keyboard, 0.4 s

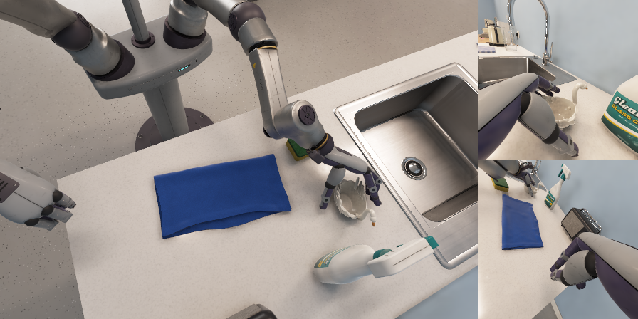R -297 496 123, 1 100 1, 87 0 -49, 0, tips 17 45 137, 23 56 138, 5 35 94, -11 30 86. L 309 608 171, 17 71 -68, -98 14 -11, 106, tips 17 12 135, 28 -115 137, 5 -116 138, -18 -116 134. Camera 647, 5 91 41, 100 -6 0

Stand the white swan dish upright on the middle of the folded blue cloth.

R> thumb 1 9 -4 index -1 -9 -4 middle 0 -1 -5 ring 0 -1 -6 L> f2 s1
